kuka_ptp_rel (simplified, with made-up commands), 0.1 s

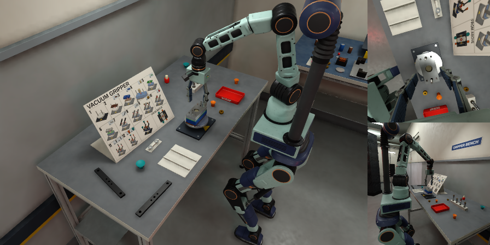R joints -67 13 -45 113 10 58 106, 393 182 1016, 0 0 -100, 100 1 0, 70. Torso joints 330. Base. Camera -167 1172 1857, 41 -63 -65, -84 -54 0

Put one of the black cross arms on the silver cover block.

PTP_REL {A1 -0.05, A2 0.10, A3 0.04, A4 -0.07, A5 0.01, A6 0.01, A7 0.10}
SET_base({forward 0.0, left 1.7, turn_left 0.00})
